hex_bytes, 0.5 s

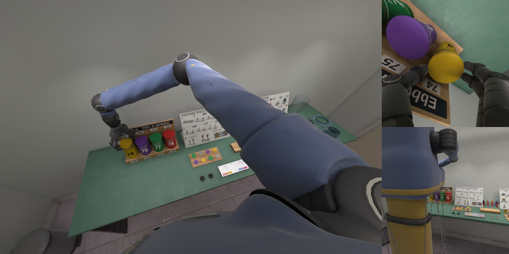R -454 730 508, -11 99 9, -61 0 -79, 77, tips 0 -50 176, 15 50 178, -15 49 178. Base. Camera 937, 0 75 66, 100 0 0

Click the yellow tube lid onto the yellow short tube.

8047FF831800800800972800800800800800800800800800800800800
